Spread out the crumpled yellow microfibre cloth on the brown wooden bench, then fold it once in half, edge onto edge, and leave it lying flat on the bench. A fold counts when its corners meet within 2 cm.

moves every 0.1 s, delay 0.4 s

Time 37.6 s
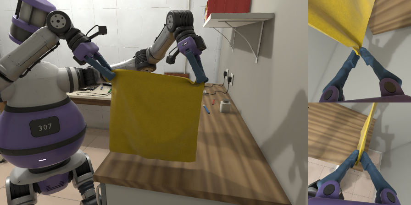C519 R467532407570571493489500401003e370542386 L536532392529579446550536579004e490528484

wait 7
Re497493497
Re491485493
Re487480491
R499500500500500500500e488479493
R499505499e489485493 L500506499
R499515497e492498492 L500514498
R501526503501498499500e495513491 L502524504501500501500
R503534513503496497500 L504531513503500502500e509512516
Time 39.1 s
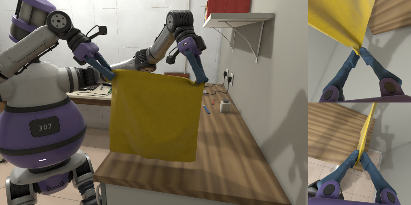C519 R467532407570571492489500401003e366534383 L536532392529579446550536579004e490528485

R505535524505494495500 L505534524506500503500
R506533532506493494500 L506534533508500504500
R506532536507492494500 L507534538508500505500
R507532537507491494500 L508534539509500505500
R507532537507491493500 L508534539509500505500
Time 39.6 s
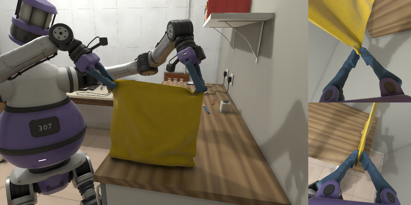C519 R468544410573569497493503400003e363542378 L537543395528581448549534580004e494534491

R507532537507491493500 L507534538509500505500
R507532538507491493500 L507533538509500505500
R507532538507491493500 L508533538509500505500
R506532537506491493500 L508534539509500505500e501507520
R506532537506491493500 L507533539509500505500
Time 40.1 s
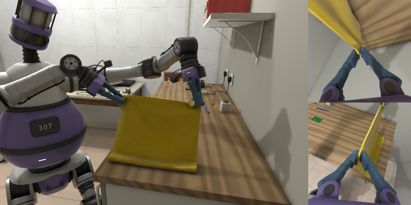C519 R472562429579559517509515402003e366559380 L541561416521590462547525585004e497542505

R507531537507491493500 L507532539509500505500
R507531537507491493500 L507533538509500505500
R506532537507491494500 L508534538509500505500
R506532537507491494500 L508533539509500505500
R506531536506492493500e504519520 L507531538508500505500
